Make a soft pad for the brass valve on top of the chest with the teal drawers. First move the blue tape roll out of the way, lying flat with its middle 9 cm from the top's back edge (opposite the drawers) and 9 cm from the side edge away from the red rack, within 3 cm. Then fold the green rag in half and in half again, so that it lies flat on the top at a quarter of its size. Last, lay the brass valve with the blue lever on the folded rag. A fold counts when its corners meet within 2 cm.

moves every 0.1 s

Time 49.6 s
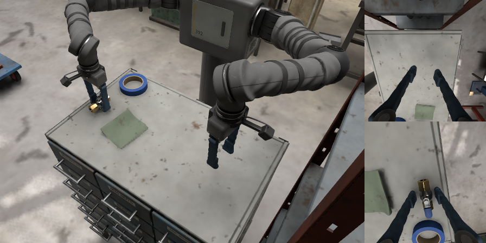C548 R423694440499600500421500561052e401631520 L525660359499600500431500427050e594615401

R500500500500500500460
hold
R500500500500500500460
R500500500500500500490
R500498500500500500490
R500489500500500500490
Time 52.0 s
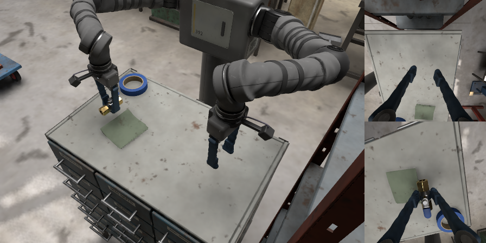C548 R438681425500600500425500566031e413624501 L525660359500600500431500427050e594615401

R527522474499504500500
R514525486
R505522494
R501516499e499514499
R500514500
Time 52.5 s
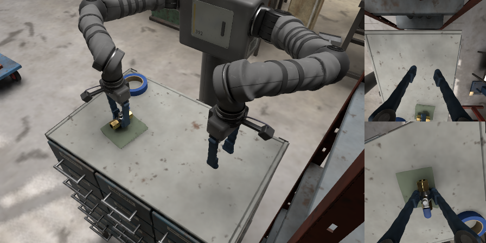C548 R447690416499600499428500569031e418630494 L525660359500600500431500427050e594615401

R500509501
hold
hold
R499501500500500500525
hold
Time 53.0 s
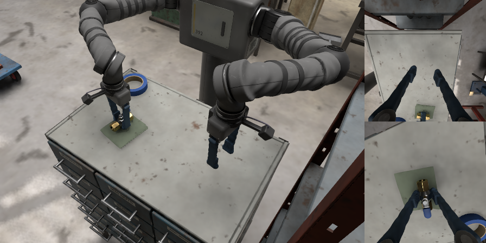C548 R447692416500600499428500569031e418632494 L525660359499600500431500427050e594615401

hold
R500500500
hold
hold
R500489500
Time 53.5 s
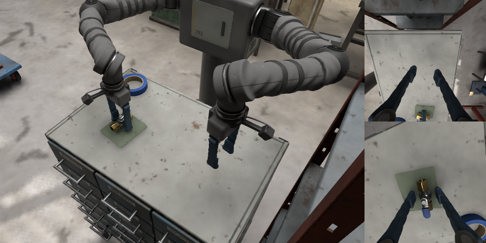C548 R447692416500600499428500569056e418632494 L525660359499600500431500427050e594615401

R500477501
R501460501
R502452505
R504448515
R507451527
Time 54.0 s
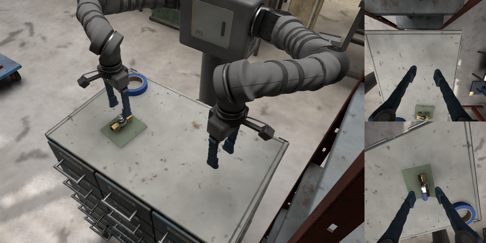C548 R447677418499600499428500569056e418622496 L525660359499600501431500427050e594615401

R510455537
R512460542
R512464543
R511468540
R509475532
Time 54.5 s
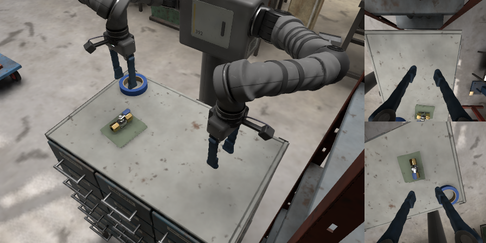C548 R452659434499600498428501569056e413612507 L525660359499600501431500427050e594615401

R506482523
R503490513
R501495506
hold
hold
hold
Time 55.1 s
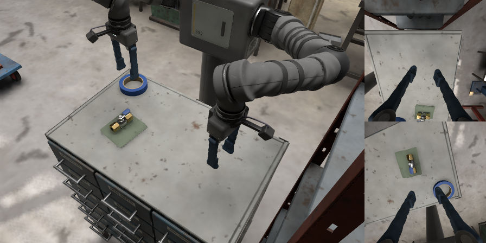C548 R453655440500600499428500569056e411609510 L525660359499600500431500427050e594615401

L490503508503499503520
L479507518506499507500e497516496
L465513531510499511500
L457517539513500515500
L451519545515500517500
